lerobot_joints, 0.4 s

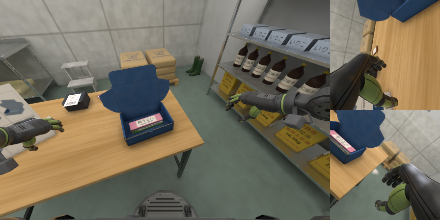R joints 50 95 -42 129 95 -42 2, 401 -284 210, 21 14 -97, 80 55 26, 47, tips 15 16 125, 21 77 126, 4 77 125, -12 78 121, -28 80 109. L joints 40 123 -61 131 72 -22 0, 328 474 141, 19 37 -91, -90 44 -1, 80, tips 15 1 124, 21 -95 126, 4 -95 125, -13 -95 122, -28 -96 107. Torso joints 351. Base. Head 0 46. Camera 99 -1 541, 70 0 -72, 0 -100 0
{"right_j1.pos": 49.7, "right_j2.pos": 95.1, "right_j3.pos": -42.2, "right_j4.pos": 129.4, "right_j5.pos": 95.4, "right_j6.pos": -42.0, "right_j7.pos": 2.1, "right_grip.pos": 48, "right_thumb_x.pos": 14.7, "right_thumb_y.pos": 15.9, "right_thumb_z.pos": 124.6, "right_index_x.pos": 21.1, "right_index_y.pos": 77.5, "right_index_z.pos": 125.8, "right_middle_x.pos": 3.9, "right_middle_y.pos": 77.4, "right_middle_z.pos": 125.3, "right_ring_x.pos": -12.2, "right_ring_y.pos": 78.5, "right_ring_z.pos": 121.4, "right_little_x.pos": -27.9, "right_little_y.pos": 80.4, "right_little_z.pos": 109.2, "left_j1.pos": 39.9, "left_j2.pos": 123.2, "left_j3.pos": -61.1, "left_j4.pos": 130.7, "left_j5.pos": 71.9, "left_j6.pos": -21.8, "left_j7.pos": 0.2, "left_grip.pos": 84, "left_thumb_x.pos": 15.0, "left_thumb_y.pos": 0.6, "left_thumb_z.pos": 124.4, "left_index_x.pos": 21.5, "left_index_y.pos": -94.7, "left_index_z.pos": 125.8, "left_middle_x.pos": 4.0, "left_middle_y.pos": -94.8, "left_middle_z.pos": 125.2, "left_ring_x.pos": -12.5, "left_ring_y.pos": -95.3, "left_ring_z.pos": 121.5, "left_little_x.pos": -27.8, "left_little_y.pos": -95.9, "left_little_z.pos": 106.6, "t1.pos": 350.7, "forward.pos": 0.0, "left.pos": 0.0, "turn_left.pos": 0.0, "pan.pos": 0.0, "tilt.pos": 45.9}

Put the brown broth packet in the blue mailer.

{"right_j1.pos": 49.7, "right_j2.pos": 95.2, "right_j3.pos": -42.2, "right_j4.pos": 129.4, "right_j5.pos": 95.6, "right_j6.pos": -41.9, "right_j7.pos": 1.9, "right_grip.pos": 49, "right_thumb_x.pos": 14.5, "right_thumb_y.pos": 15.7, "right_thumb_z.pos": 124.9, "right_index_x.pos": 20.9, "right_index_y.pos": 77.9, "right_index_z.pos": 126.1, "right_middle_x.pos": 3.9, "right_middle_y.pos": 77.4, "right_middle_z.pos": 125.4, "right_ring_x.pos": -12.2, "right_ring_y.pos": 78.3, "right_ring_z.pos": 121.3, "right_little_x.pos": -28.0, "right_little_y.pos": 80.5, "right_little_z.pos": 109.2, "left_j1.pos": 40.0, "left_j2.pos": 123.2, "left_j3.pos": -61.1, "left_j4.pos": 130.8, "left_j5.pos": 71.7, "left_j6.pos": -21.9, "left_j7.pos": 0.4, "left_grip.pos": 83, "left_thumb_x.pos": 15.0, "left_thumb_y.pos": 0.5, "left_thumb_z.pos": 124.5, "left_index_x.pos": 21.4, "left_index_y.pos": -93.9, "left_index_z.pos": 125.8, "left_middle_x.pos": 4.0, "left_middle_y.pos": -94.2, "left_middle_z.pos": 125.2, "left_ring_x.pos": -12.5, "left_ring_y.pos": -94.7, "left_ring_z.pos": 121.5, "left_little_x.pos": -27.7, "left_little_y.pos": -96.2, "left_little_z.pos": 107.0, "t1.pos": 350.7, "forward.pos": 9.6, "left.pos": 49.4, "turn_left.pos": -11.7, "pan.pos": 0.0, "tilt.pos": 45.9}
